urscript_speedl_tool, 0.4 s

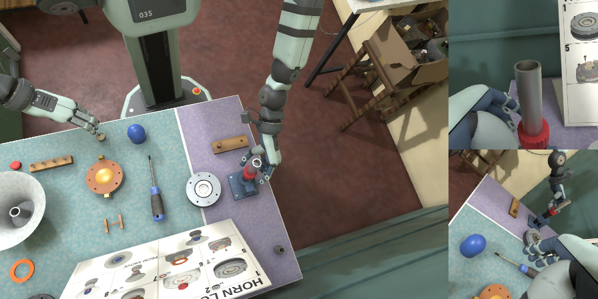R -294 608 286, 0 100 0, 99 0 -10, 81, tips 13 -10 103, 18 89 104, 3 89 105, -11 90 102. L 143 680 191, -51 74 -43, -66 -1 76, 34, tips 12 -7 104, 13 -71 105, 5 -36 62, -8 -34 55. Base. Camera 807, 10 93 35, 99 -10 0

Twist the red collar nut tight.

speedl(in_tool([0.000, -0.001, 0.000, 0.00, 0.00, 0.00]), a=5) # right
rq_move(0) # right
set_thumb([0.000, 0.000, 0.000]) # right
set_index([0.000, 0.000, 0.000]) # right
set_middle([0.000, 0.000, 0.000]) # right
set_ring([0.000, 0.000, 0.000]) # right
speedl(in_tool([-0.003, 0.005, -0.001, 0.45, -0.01, -0.49]), a=5) # left
rq_move(148) # left
set_thumb([0.000, 0.000, 0.000]) # left
set_index([0.000, 0.000, 0.000]) # left
set_middle([0.000, 0.000, 0.000]) # left
set_ring([0.000, 0.000, 0.000]) # left
set_base([0.000, 0.000, 0.000])
